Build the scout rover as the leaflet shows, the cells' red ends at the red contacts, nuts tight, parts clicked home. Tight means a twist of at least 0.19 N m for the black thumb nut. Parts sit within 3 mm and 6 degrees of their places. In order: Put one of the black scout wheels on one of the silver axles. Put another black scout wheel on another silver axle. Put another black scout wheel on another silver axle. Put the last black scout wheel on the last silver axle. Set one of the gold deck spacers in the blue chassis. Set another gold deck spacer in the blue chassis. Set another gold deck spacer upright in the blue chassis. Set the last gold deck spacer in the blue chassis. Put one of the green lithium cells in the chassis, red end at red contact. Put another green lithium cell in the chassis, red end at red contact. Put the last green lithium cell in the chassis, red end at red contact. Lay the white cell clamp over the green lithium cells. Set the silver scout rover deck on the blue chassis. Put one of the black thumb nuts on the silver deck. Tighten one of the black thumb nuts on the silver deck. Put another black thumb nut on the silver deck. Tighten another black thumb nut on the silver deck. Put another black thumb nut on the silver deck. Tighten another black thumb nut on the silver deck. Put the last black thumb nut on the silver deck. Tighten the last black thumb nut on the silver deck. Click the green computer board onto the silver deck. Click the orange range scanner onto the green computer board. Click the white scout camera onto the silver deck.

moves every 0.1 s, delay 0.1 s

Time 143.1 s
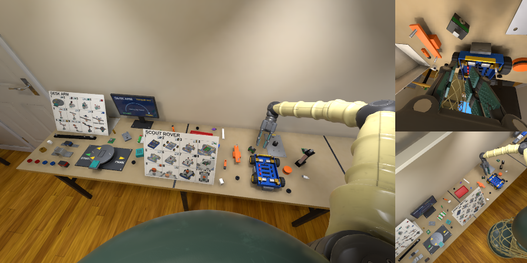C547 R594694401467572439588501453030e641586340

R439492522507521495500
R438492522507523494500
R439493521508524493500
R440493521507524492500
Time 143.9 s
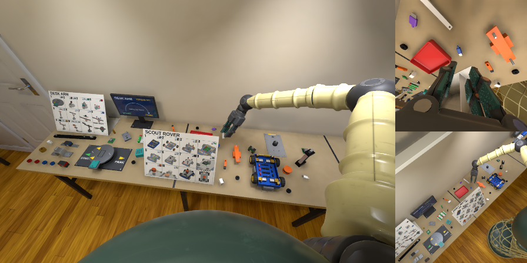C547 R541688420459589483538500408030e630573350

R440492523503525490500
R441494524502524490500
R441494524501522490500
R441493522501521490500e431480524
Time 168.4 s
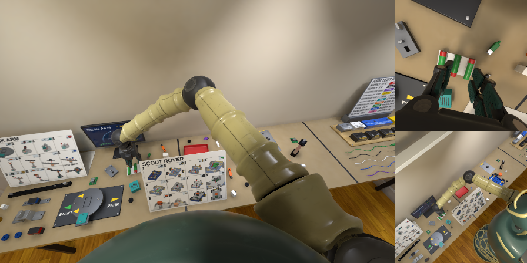C547 R403709376500600500596500528044e500580365

hold
hold
hold
hold
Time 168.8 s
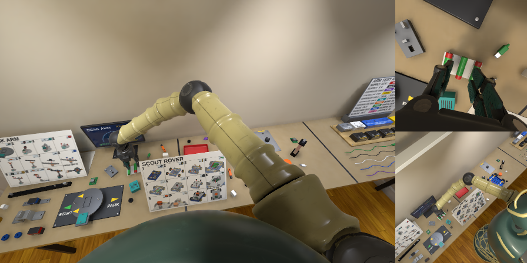C547 R400711375500600500595500531044e497583364

hold
R501500501
hold
R501500500
hold
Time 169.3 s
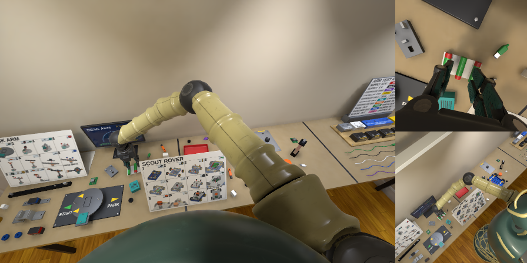C547 R401711376500600500595500530044e498583364

hold
hold
R499508499501500500483
R499516499
R499520499
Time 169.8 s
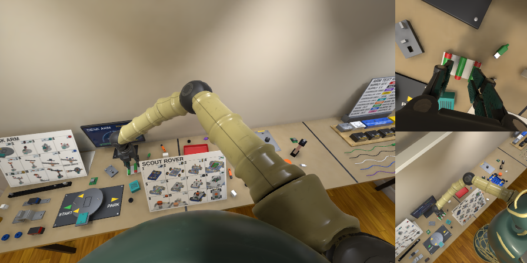C547 R400712376500600500595500530042e497584364

R500518501
R500514499
R500508500500500500500
R500503500
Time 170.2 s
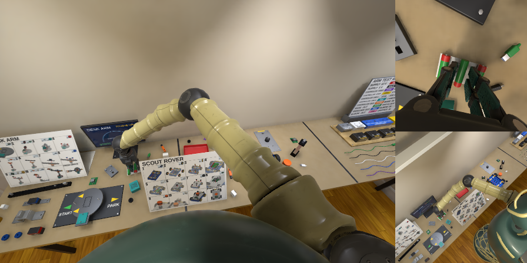C547 R400720375500600500595500530027e496590363

hold
R500500500500500500473
hold
hold
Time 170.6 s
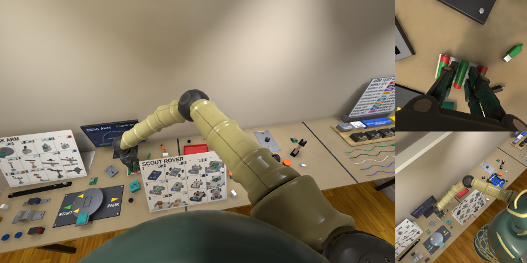C547 R400721376500600500595500530024e496591363

R500500500
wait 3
R500496500
R500491500
R500484500
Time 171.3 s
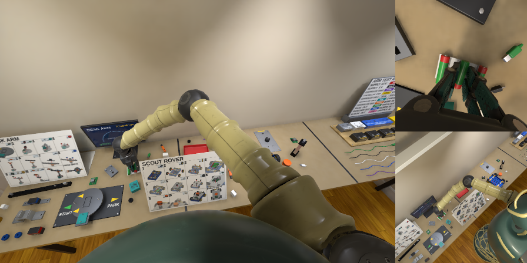C547 R400720376500600500595500530017e496590363

R500480500e501482502
R500485500
hold
R500500500
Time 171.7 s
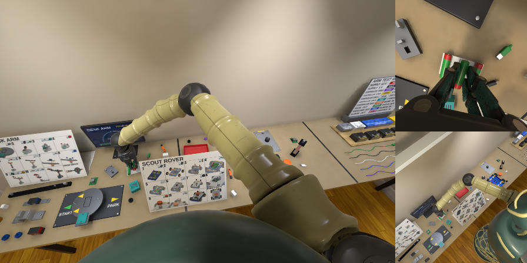C547 R400714376500600500595500530017e496584364

hold
R501498500
R504488500500501500500
R509476501500503500500
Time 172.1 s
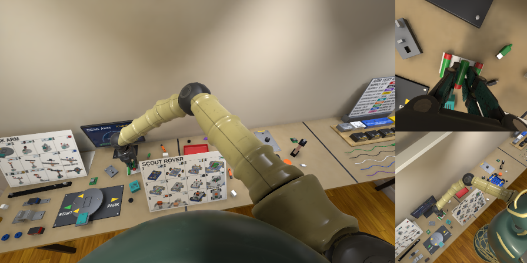C547 R400713375500600500595500530017e497584364

R519463501500506500500
R530456501500508500500
R543461507499510500500
R553472513499511499500e545467512
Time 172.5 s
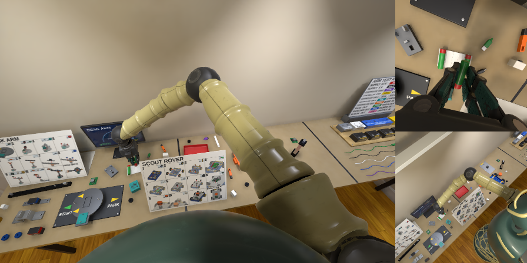C547 R409699376499600501597500523017e506570367

R559484519499512499500e547472510
R562492521499513500500e549479509
R562496521499514500500e549483507
R561497521499514499500
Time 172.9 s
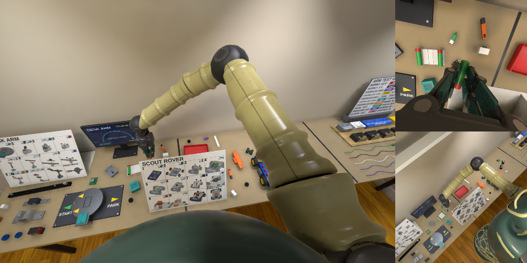C547 R433691383499600501600501505017e527557372

R562498522500514499500
R563500522500515499500
R563499521500515500500
R563499520500515500500e549490497
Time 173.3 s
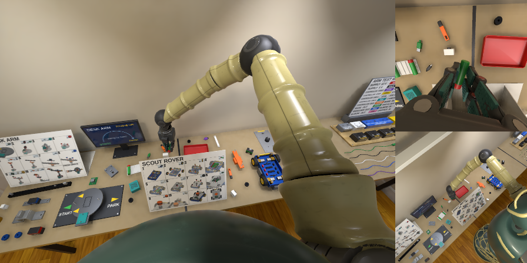C547 R460690393500600501598500483017e548552374

R562500519500516500500e546490495
R561500517499516499500e545493494
R563501513499516499500e545494492
R564501508500516499500
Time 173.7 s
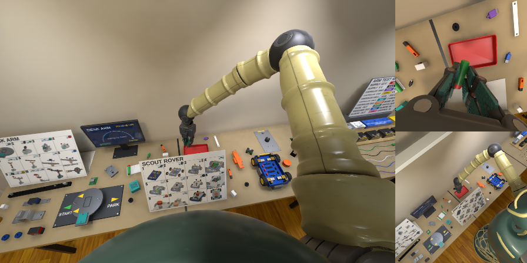C547 R488690401499600500592501460017e569548372

R564499502500516500500
R565498497500517500500
R564498490500517499500
R562499485500516499500
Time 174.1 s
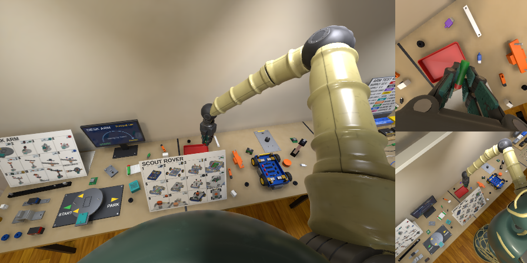C547 R516690403499600500579501438017e591544366

R561500482500515499500e543487478
R562501480499515499500e543490476
R562500479499515499500e545492473
R561500479500515500500e546494470
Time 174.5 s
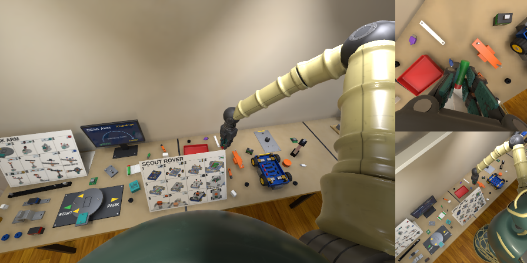C547 R544690396500600501562501421017e611540356

R561499479500515500500
R561500479499514499500
R561500480499513499500
R562502481500512499500
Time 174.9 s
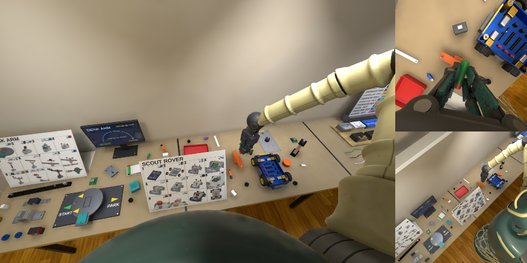C547 R571690387499600500543501410017e632538341

R562506482500512499500
R559513484500511499500
R548525491500509499500
R535535497500508499500
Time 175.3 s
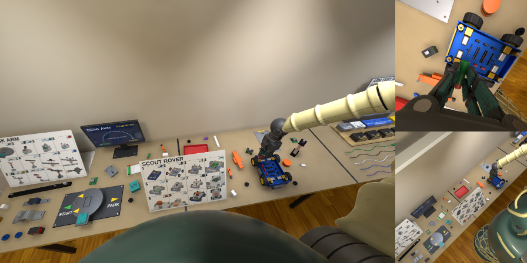C547 R598693379499600501526501403017e650542324

R520534500500505499500
R509526500500502499500
R503513500500501499500
hold
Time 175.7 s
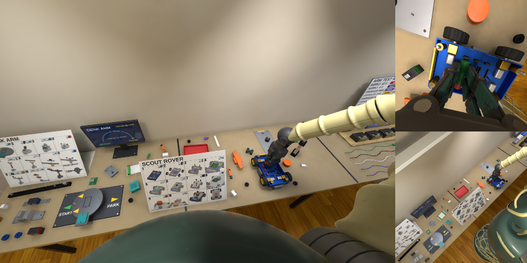C548 R608707377500600500518500402017e652550325

R499499500
R498499500
hold
R498501499
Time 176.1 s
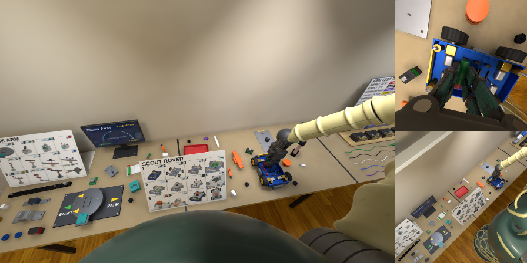C547 R608708378500600500517500401017e651551326

R497502498
R497501498
hold
hold
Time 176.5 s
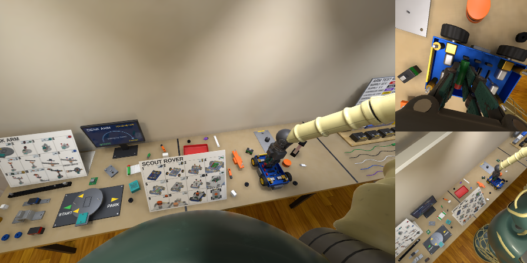C547 R608709377500600500517500402017e651551327

hold
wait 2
R498499499
hold
R499499499
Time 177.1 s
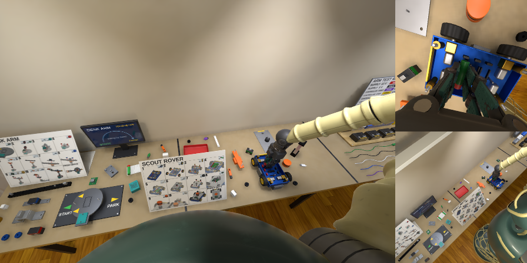C547 R607709377500600500517500402017e651551327

hold
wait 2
R500498499500500503500
R501497499500500506500
R501500499499500507500
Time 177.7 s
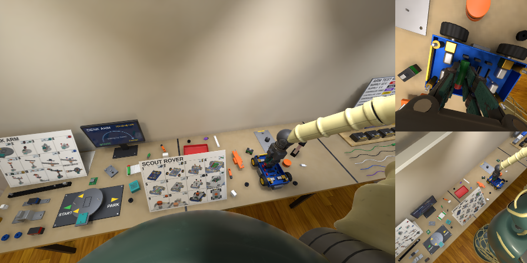C547 R608709376497600500517500402017e652551325

R500503500499500506500
R500504500499500504500
R502502500500500502500
R502501499501500499500
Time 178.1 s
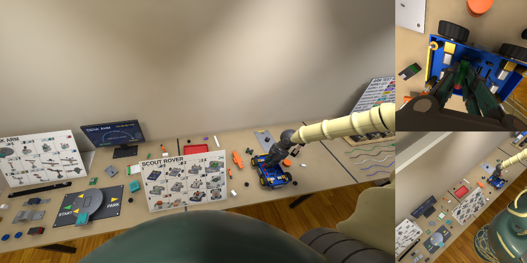C547 R608710376490599498517500401017e657556320

R500501499501500495500
R498503499501500492500
R498504500501501493500
R498504499501500495500e486493515
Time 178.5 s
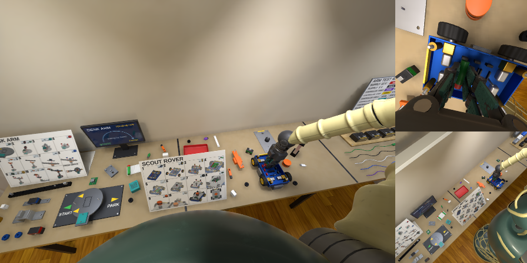C547 R608711376497600500517500401017e653553325

R499504499e491497510
R499504500
hold
hold
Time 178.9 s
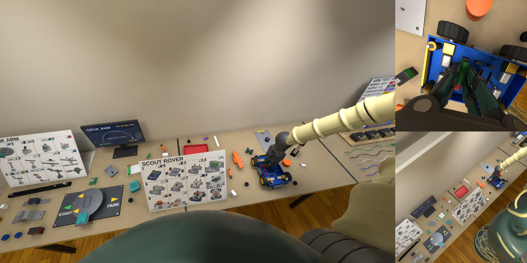C547 R608713377500600501517501402017e649552329

hold
R499500498500500500514
R499500498500500500504
hold
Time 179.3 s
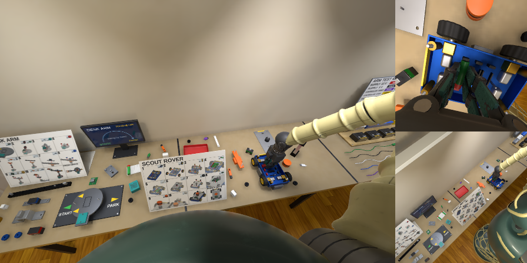C547 R608713377500600501517501402020e649552329

hold
hold
hold
R499499501
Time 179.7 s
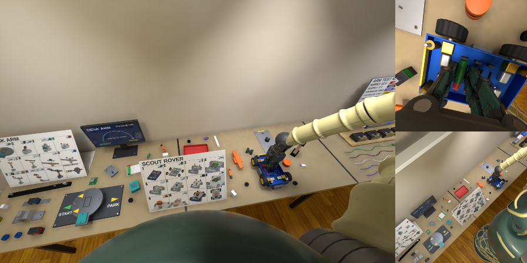C547 R608713376500600501517501402023e649552329

hold
hold
hold
R500487500
R499473501
